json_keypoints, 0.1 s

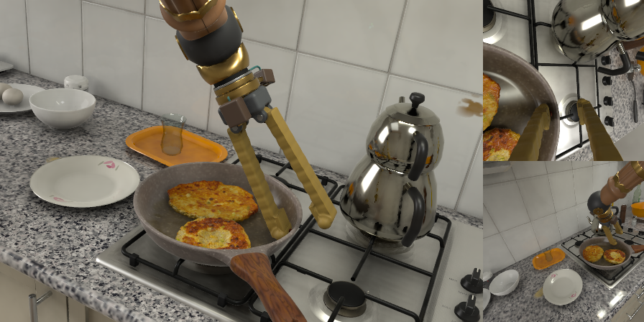R 538 -602 998, -37 -45 -81, -52 -63 58, 56. Camera -90 -250 1444, 84 -32 -45, -30 -95 11
{"arm": {"points": [582.4, -547.9, 1096.1, 557.7, -578.0, 976.3, 518.3, -625.9, 1020.7]}}

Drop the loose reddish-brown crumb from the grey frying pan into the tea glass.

{"arm": {"points": [582.9, -549.5, 1096.8, 558.8, -580.2, 977.1, 520.4, -628.6, 1021.4]}}
